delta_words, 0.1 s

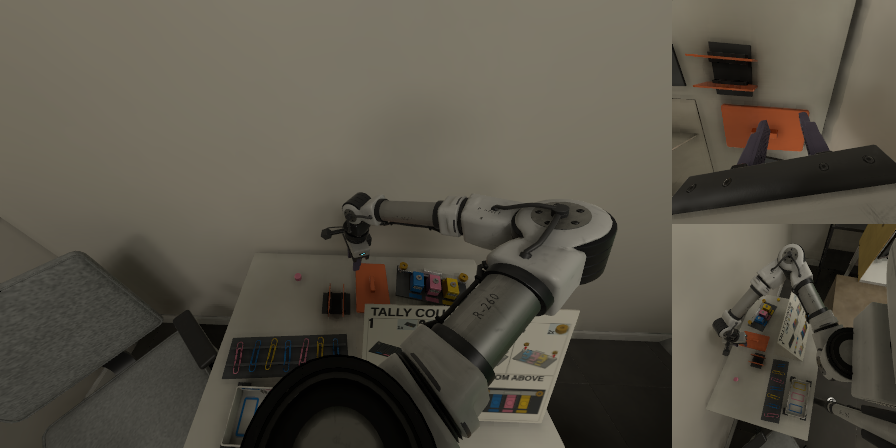R 57 595 427, 0 100 0, -27 0 96, 42. Base. Camera 695, 0 71 71, 100 0 0

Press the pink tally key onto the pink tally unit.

R left 50 down 5 near 1 ccw 8 B500500500
